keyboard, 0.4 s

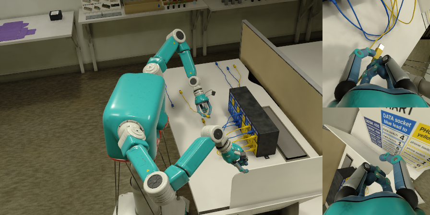R 278 991 951, 64 77 -10, -76 64 11, 0, tips 0 17 96, 19 0 123, 0 -16 69, -18 0 123. L 195 1201 1590, 28 72 -64, 29 -69 -66, 0, tips 0 -18 96, 11 0 121, 0 16 68, -13 0 121. Base. Camera 2014, -4 58 81, 100 7 0

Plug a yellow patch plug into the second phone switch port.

L> d9 r6 s21 q4
